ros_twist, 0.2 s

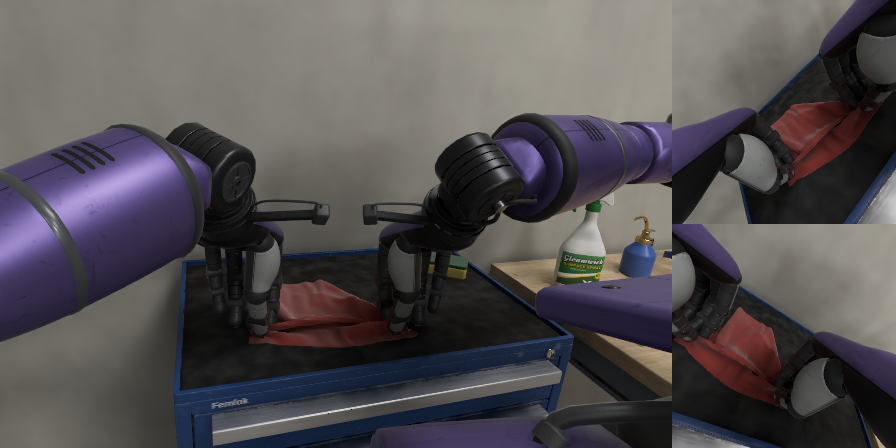R 638 222 25, 2 3 -100, 99 -15 1, 0, tips 27 72 215, 37 95 218, 7 92 217, -22 92 213, -48 95 191. L 677 452 25, -1 -4 -100, -96 29 -1, 0, tips 27 -71 216, 37 -95 219, 7 -92 217, -22 -92 213, -48 -96 191. Camera 12 541 431, 90 -29 -32, -29 -96 5

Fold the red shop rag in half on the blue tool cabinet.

right_twist: {linear: {x: -0.001, y: 0.000, z: 0.051}, angular: {x: 0.00, y: 0.00, z: 0.00}}
right_gripper: {position: 0.000}
right_thumb: {thumb_x: 0.000, thumb_y: 0.000, thumb_z: 0.000}
right_index: {index_x: 0.000, index_y: 0.000, index_z: 0.000}
right_middle: {middle_x: 0.000, middle_y: 0.000, middle_z: 0.000}
right_ring: {ring_x: 0.000, ring_y: 0.000, ring_z: 0.000}
right_little: {little_x: 0.000, little_y: 0.000, little_z: 0.000}
left_twist: {linear: {x: -0.001, y: -0.002, z: 0.051}, angular: {x: 0.00, y: 0.00, z: 0.00}}
left_gripper: {position: 0.000}
left_thumb: {thumb_x: 0.000, thumb_y: -0.006, thumb_z: 0.002}
left_index: {index_x: 0.000, index_y: 0.000, index_z: 0.000}
left_middle: {middle_x: 0.000, middle_y: 0.000, middle_z: 0.000}
left_ring: {ring_x: 0.000, ring_y: 0.008, ring_z: 0.000}
left_little: {little_x: 0.000, little_y: 0.008, little_z: 0.000}
